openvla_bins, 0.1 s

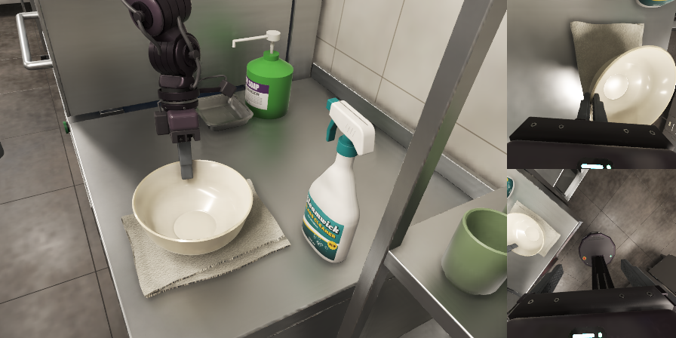R -226 15 258, -6 78 63, -30 58 -75, 110. L -124 4 722, 2 92 38, 27 36 -89, 5. Camera 547, 6 -78 -63

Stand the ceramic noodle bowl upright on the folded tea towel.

128 128 128 128 128 128 255 124 130 129 128 128 128 0
